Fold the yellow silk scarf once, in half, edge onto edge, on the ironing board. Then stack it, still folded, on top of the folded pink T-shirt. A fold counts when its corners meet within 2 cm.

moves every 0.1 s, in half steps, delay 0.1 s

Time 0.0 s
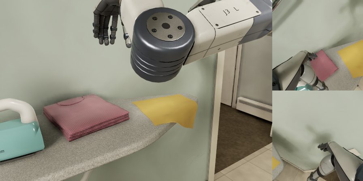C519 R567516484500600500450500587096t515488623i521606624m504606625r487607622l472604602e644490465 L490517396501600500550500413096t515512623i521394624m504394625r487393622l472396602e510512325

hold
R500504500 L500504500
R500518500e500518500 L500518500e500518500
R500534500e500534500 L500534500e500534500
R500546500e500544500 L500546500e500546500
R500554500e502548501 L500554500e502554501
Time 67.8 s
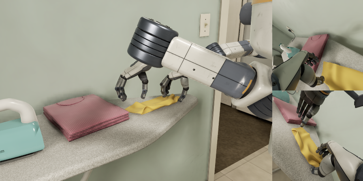C519 R536576445481598509411479540048t515516624i521580626m504580625r487577622l473579609e628535461 L497567422500600500600500491049t515485624i521421625m504421625r487420622l473418609e510514354

R500502500i500495500m500495500r500495500l500496500 L504500493503538503500
R503502500t500504500i500494500m500495500l500496500 L502500494505536504500
Rt500504500i500493500m500495500r500494500l500496500 L502500494505536504500
R504502498t500504500i500494500m500495500l500496500 L504500493505538504500
R504502498t500504500i500493500m500495500r500494500l500495500 L504500493505538504500
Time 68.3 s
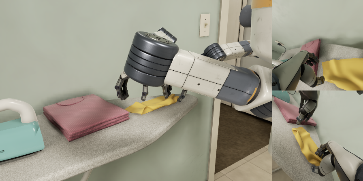C519 R536577444481598508411479540035t515521624i521571626m504572625r487570622l472573609e629535461 L498567421497600504590504457050t515486624i521421625m504421625r487420622l473418609e508520342

R506502499t500504500m500495500l500495500 L505500494503538503500
R506502499t500504500i500494499m500495500r500495500l500495500 L505500494503536503500
R505502497t500504500m500495500l500496500 L506500492505536504500
R505504497t500504500i500495500m500495500r500495500l500494500 L505500494505536504500
R504504498t500504500i500496500m500495500 L505500494503538503500
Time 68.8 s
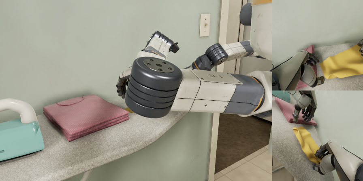C519 R538577444481598509411479540021t515528624i521562625m504564625r487563622l472566609e629535462 L499566419496599509570509429050t515486624i521421625m504421625r487420622l473418609e508529331

R506504499t500504500i500496500m500495500r500495500l500494500 L508502494503538503500
R506504499t500504500i500496500m500495500 L508500494505538504500
R504504498t500504500i500495500m500495500r500494500l500494500 L507500495505536504500
R504504498t499504500i500495500m500495500r500494500l500494500 L505500497503524503500
R504504498t499504500i500494500m500495500r500494500l500494500
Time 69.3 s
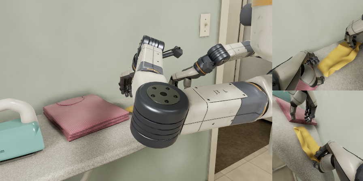C519 R539577443481598508411479540008t515534624i521556626m504557625r487556622l472557610e630535462 L501567418497599514542514410050t515486624i521421625m504421625r487420622l473418609e509538324

Rt500504500i500494500m500495500r500494499l501494500
Rt500505500i500492499m500494500r500494499l501495500
Rt500506500i500492498m500494500
Rt500504499i499493498m500498499
Rt501512496i499490496m501495497
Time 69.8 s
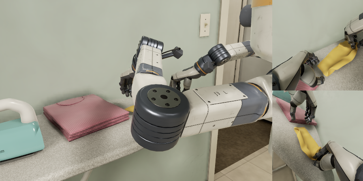C519 R539577443480598509411479540002t515536626i522553626m504552627r487547621l473549610e631535462 L502567418497599514540514410050t515486624i521421625m504421625r487420622l473418609e509539323

Rt501519493i498486495m501493496
Rt502522492i498485494m501492496
hold
hold
hold
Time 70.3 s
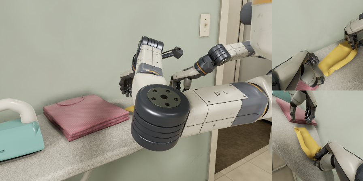C519 R539577443480598509411478540001t515537625i521553626m504552626r487547621l473549610e631535462 L502567418497599514540514410050t515486624i521421625m504421625r487420622l473418609e509539323

R503504500498502499500
R507500501500514497500
R509496502501526498500
R509496502501534498500
R512496502500536500500
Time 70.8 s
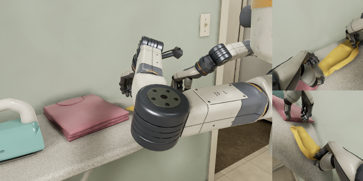C519 R541577443482598511417479552000t515537625i521552626m504552627r487547621l473549610e629534461 L502567418497599514540514410050t515486624i521421625m504421625r487420622l473418609e509539323

R512498502500534500500
R512498502500534500500
R513500500501534498500
R513500500501532498500
R508500499500520500500
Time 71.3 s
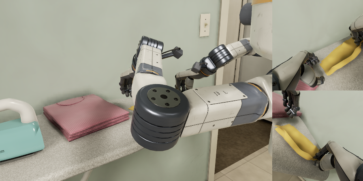C519 R544576444487598516438480575000t514537625i521552626m504552627r487547621l473549610e622532458 L502567418497599514540514410050t515486624i521421625m504421625r487420622l473418609e509539323

hold
R500500500
hold
R499498502
R497486503498500499500
R495474506495500496500
R491470508494500495500
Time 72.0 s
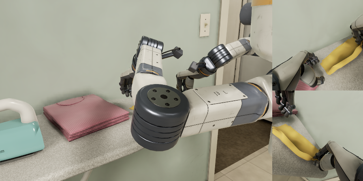C519 R545575444488598516442480579000t514537625i521552626m504552627r487547621l473549610e620531457 L502567418497599514540514410050t515486624i521421625m504421625r487420622l473418609e509539323

R490470510494500495500
R488472511494500495500
R487472513493500496500
R485474516493500496500
R485476516495500496500
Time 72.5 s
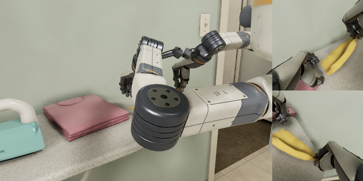C519 R542567447493599510441488580000t514537625i521552626m504552627r487547621l473549610e620527456 L502567418497599514540514410050t515486624i521421625m504421625r487420622l473418609e509539323

R490486510497500497500
hold
hold
hold
L522510508508490496500t500502500i500498500m500498500r500499500l500498500
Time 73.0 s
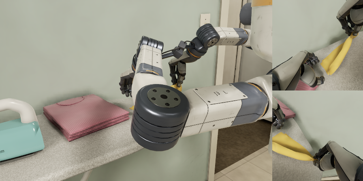C519 R540564449495600507441491580000t514537625i521552626m504552627r487547621l473549610e619526455 L502567418497599514540514410050t515486624i521421625m504421625r487420622l473418609e509539323

L544520513518480494500t500503500i500497500m500497500r500497500l500497500
L545526514519478495500
L537526515515480494500
L529528516509488495500
L523530516
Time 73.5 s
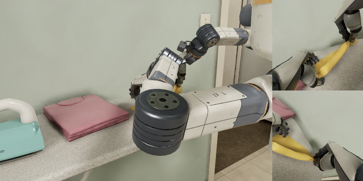C519 R540564449495600507441491580000t514537625i521552626m504552627r487547621l473549610e619526455 L511572422498596527555523420055t515488624i521418625m504418625r487417622l473415609e510541323

L514526514
L506518512t500498500i500501500r500501500l500501500
L496510515t500499500m500501500
L488504521t500499500m499500500r500503500l500503500
L485502521t500494500i500503500m500501500
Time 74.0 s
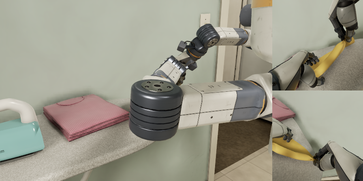C519 R540564449495600507441491580000t514537625i521552626m504552627r487547621l473549610e619526455 L513577426498596528556524420054t515487624i521418625m504418625r487418622l473416609e508537327

L486502520t500489499i500505500m500502500r500504500l500503500e495492516
L489502517t501484498i500508499m500504499r500505500l500504500
L490502515t501484497i500509499m500506499r500505500l500505500
L492500509t500506501i500499500m500502500r500501500l500500499
L497500503t499511502r500499500l500498500
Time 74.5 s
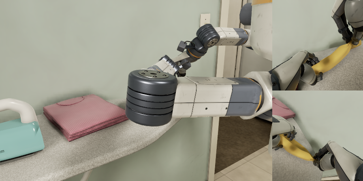C519 R540564449495600507441491580000t514537625i521552626m504552627r487547621l473549610e619526455 L510577430498596527556524420030t516471622i521428624m504423624r487424622l473423609e507533331

Lm500499501r500498500
hold
Lt500503500
Lt500503500
L500500500502500501500t500501500r500504500l500504500
L501498496511500509500t500494500i500502500m500501500r500505500l500506500
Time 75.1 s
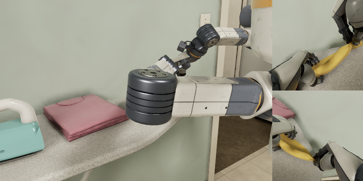C519 R540564449495600507441491580000t514537625i521552626m504552627r487547621l473549610e619526455 L509577431498596528556524420045t515482624i521423625m504423625r487422622l473420609e507533332

L504498493522500518500t501488499i500505500m500503500
L506498489526500519500t501484497i500507499m500504499l500502500
L506498489526500519500i500506499m500504499r500502500l500502500
L506500489523500516500t499503501i500503500m500504500r500503500l500503500
L508500491520500514500t499504502i500502501m500504501r500505500l500504500
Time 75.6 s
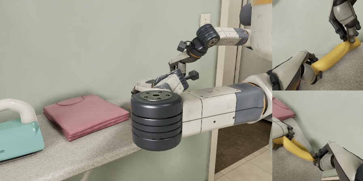C519 R540564449495600507441491580000t514537625i521552626m504552627r487547621l473549610e619526455 L510576429484587546551547428024t516467622i521430624m504427624r487428622l472426609e509541325

L506502492515500510500r500505500l500505500
L505504494509500508500t500499501i500503501m500504501r500505500l500505500
L502504494i500504500m500505500
Lt500497500i500505500m500506500r500505500l500505500
L500500500t500497500i500506500m500506500
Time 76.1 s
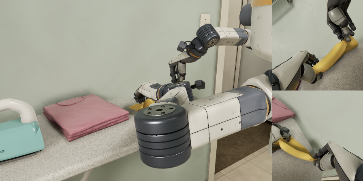C519 R540564449495600507441491580000t514537625i521552626m504552627r487547621l473549610e619526455 L511576428478581554547558433023t515471624i521433625m504433626r487435622l472433609e511545321

L497498503t500497499i500502499m500501499r500504500l500504500
L496496505t501491498i500504499m500502499r500504500l500504500
L496496505t500496500i500505500m500505500r500505500l500505500
L496496505i500503501m500504501
L498496506t499500501i500503500m500504500
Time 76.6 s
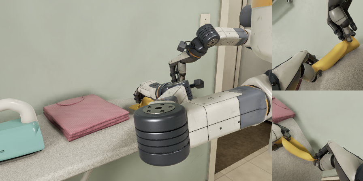C519 R540564449495600507441491580000t514537625i521552626m504552627r487547621l473549610e619526455 L510576428478581554547557433009t516464624i521440625m504439625r487442622l472440609e510545321

Lt499500500i500501500m500501500r500504500l500504500
Lt500493498i500505499m500503499
Lt501487495i499507497m500504498r500503500
Lt502485495i499508497m500505498r500502500l501502500
Li500506498
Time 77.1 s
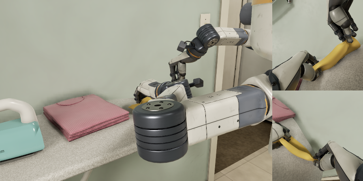C519 R540564449495600507441491580000t514537625i521552626m504552627r487547621l473549610e619526455 L510575429478581554547557433000t515459622i521445624m504443624r487446622l472444609e510544322

Li500506498
Lt501489496
Li499507498m500504499r500501500l500501500
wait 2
Lt501488495i500508497r500501500
Lm501504498l500501500
hold
L500498500
hold
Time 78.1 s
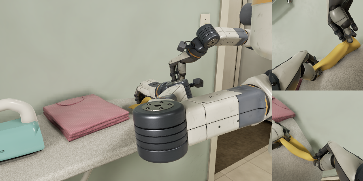C519 R540564449495600507441491580000t514537625i521552626m504552627r487547621l473549610e619526455 L510575429478581554547557433000t516459623i521445625m504444625r487449622l473447610e510544322

hold
hold
R497496503506496502500 L493482505498506499500
R495490506512492507500 L488462508498510499500
R495486509515490510500 L484450510500510497500
R494484511514490509500 L484450510497510497500
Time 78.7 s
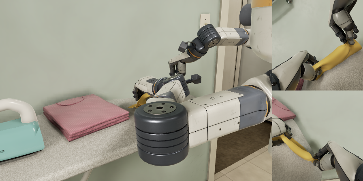C519 R539563450492599511439486578000t514537625i521552626m504552627r487547621l473549610e619526455 L509571430481582554545557431000t516459623i521445625m505444625r487449622l473447610e510544321

R488480511515490510500 L481452510494510498500
R485476509516492513500 L478452511494510498500
R481470508516494513500 L473452511493508499500
R474466507516496513500 L468452510493506499500
R467462506517496511500 L463452511493506499500
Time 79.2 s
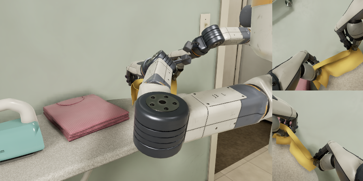C519 R536557453481595524435469570000t514537625i521552626m504552627r487547621l473549610e621524456 L504558433487585551539552424000t516459623i521445625m505444625r487449622l473447610e509541323

R465462505515496510500 L462456508494506501500
R477476502509498508500 L476472504496504502500
R493492502
hold
hold
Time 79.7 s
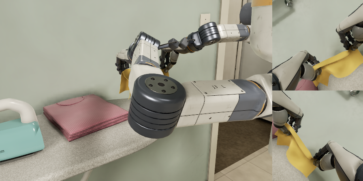C519 R529549454473591533437458565000t514537625i521552626m504552627r487547621l473549610e618521453 L497550434489587548536548420000t516459623i521445625m505444625r487449622l473447610e509535326

hold
hold
hold
hold
hold
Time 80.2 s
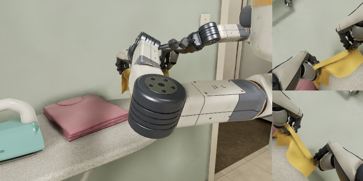C519 R529549454473590533437458565000t514537625i521552626m504552627r487547621l473549610e619521453 L497550434489587548536548420000t516459623i521445625m505444625r487449622l473447610e509535326

hold
hold
hold
hold
hold
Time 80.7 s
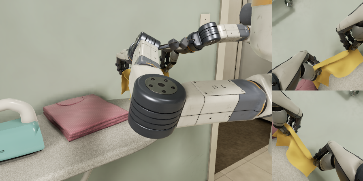C519 R529549454473590533437458565000t514537625i521552626m504552627r487547621l473549610e619521453 L497550434489587548536548420000t516459623i521445625m505444625r487449622l473447610e509535326

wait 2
R467484499507494504500 L470482496490490500500
R434468498513486506500 L439466492482482500500
R423470496516484505500 L428466490479478501500
R424478498515484507500 L432476491479478501500
R423490499512484507500 L432486491480480502500
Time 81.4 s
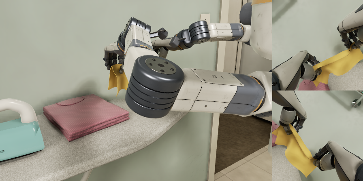C519 R516544454467586538433450555000t514537625i521552626m504552627r487547621l473549610e613521449 L484545432484593534546538420000t516459623i521445625m505444625r487449622l473447609e508529330

R423498502511486506500 L434496493483482502500
R426502502509486508500 L435502494485484503500
R428506503509486508500 L437504495486484504500
R427512505509486508500 L437510495487484503500
R431514503508486506500 L441514496487486503500
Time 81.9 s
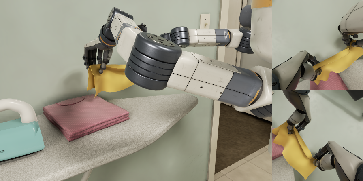C519 R495544455457581540430442541000t515537625i521552626m504552627r487547621l473549610e601525440 L466544430478596516558527423000t516459623i521445625m505444625r487449622l473447609e509520339

R458508501505490504500 L464510499493490502500
R486502501503496503500
hold
hold
hold
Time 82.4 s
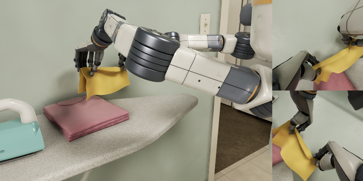C519 R488546455453579540429440535000t515537625i521552626m504552627r487547621l473549610e595528434 L460546429476597511563524426000t516459623i521445625m505444625r487449622l473447610e509518343

hold
hold
hold
hold
hold
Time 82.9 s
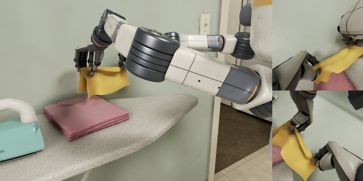C519 R488546455453579540429439535000t515537625i521552626m504552627r487547621l473549610e595529434 L460546429476597511563524426000t516459623i521445625m505444625r487449622l473447609e509518343

hold
hold
hold
hold
hold
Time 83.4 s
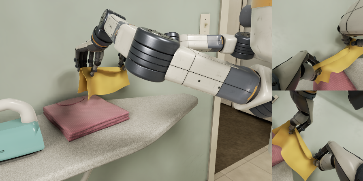C519 R488546455453579540429439535000t515537625i521552626m504552627r487547621l473549610e595529434 L460546429476597511563524426000t516459623i521445625m505444625r487449622l473447609e509518343

hold
hold
hold
hold
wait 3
R502520494 L504518493499500502500
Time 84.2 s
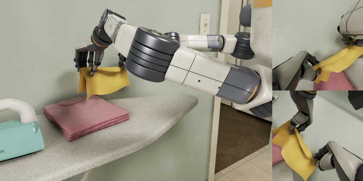C519 R488546455453579540429439535000t515537625i521552626m504552627r487547621l473549610e595529434 L460546429476597511563524426000t516459623i521445625m505444625r487449622l473447610e509518343

R506538487499500502500 L505538484
R509544479 L508544478
R512540476 L511538473
R513536472 L514536470
R512534469 L511536468
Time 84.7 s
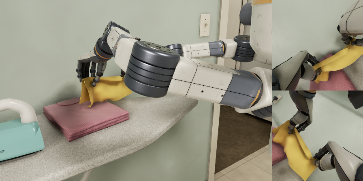C519 R490555451452578540429439536000t515537625i521552626m504552627r487547621l473549610e597531437 L463555424475596511562524426000t516459623i521445625m505444625r487449622l473447609e508523337

R512536469 L509534466
R512534469 L509532466
R508530468 L507532467
R504530470e495520496 L502530468497500500500
R500528472 L498526470
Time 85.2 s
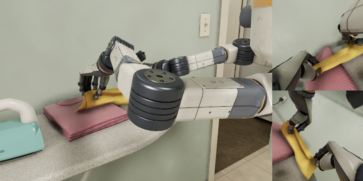C519 R492564442452578540429439536000t515537625i521552626m504552627r487547621l473549610e597534438 L465564415476596511562524426000t516459623i521445625m505444625r487449622l473447609e508533328

R496522476 L495522475
R496514486 L494514485
hold
R502500501 L500500500
hold
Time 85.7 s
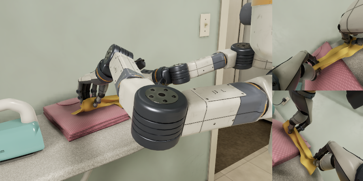C519 R492568438453578540429439536000t515537625i521552626m504552627r487547621l473549610e595538436 L465568411475596510562524425000t516459623i521445625m505444625r487449622l473447609e509539324

hold
R509504489501504498500 L498500499501510498500
R518510478501508498500 L500502497501518498500
R521512471501508498500 L500502497501522498500
R521514474500508500500 L501502498500522500500
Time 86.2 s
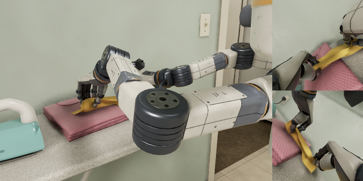C519 R494569435454578542430439538000t515537625i521552626m504552627r487547621l473549610e595538435 L465569411477597513556523420000t516459623i521445625m505444625r487449622l473447609e510540323

R519516474500508500500 L501504498500522500500
R517516475501506498500e495514493 L500504497500520500500
R511510486e500514500 L498502499502512501500
R504504495498502499500e500508500 L498498499502504501500
Rm500492496
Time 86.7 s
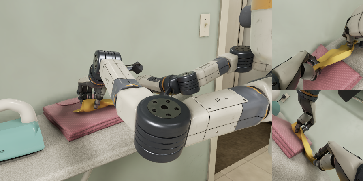C519 R498572429457578544432439541000t515537625i521553626m504552627r487547621l473549610e594540434 L465569411480596516542524413000t516459623i521445625m505444625r487449622l473447609e510543322

hold
hold
L499500502
R500498503t502515495i499489496m501496497r500503501l499503500
Rt501504498i500500498m501503498r500507500l499508500 L500502500
R499498502t500497499i499506499m500509499r500513501l499510500
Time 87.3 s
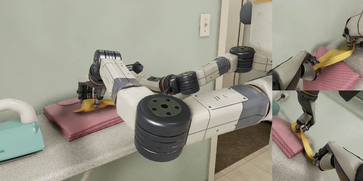C519 R498572429457579544432440542000t515537625i522553626m504552626r487548622l472550610e593540434 L465569411479596516542524413000t516459623i521445625m505444625r487449622l473447609e510543322

Rt500496500i499510500m500508499r500510500l500510500
Rt500495500i499507499m500507500r500507500
Ri500503499m500502500l501504500
Rt500496500i500502499m500503500r500505500l500505500
R499500502
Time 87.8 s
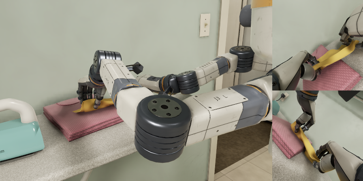C519 R498572429457579544432440542014t515533624i521561625m504561625r487560621l472562610e593540434 L465569411479596516542524413000t516459623i521445625m505444625r487449622l473447610e510543322

R499498502t500495500i500504500m500504500r500505500l500505500
R499498502 L500502500
hold
hold
R502500501t500498500i500502500m500502500r500503500l500503500
R514500514 L491502495
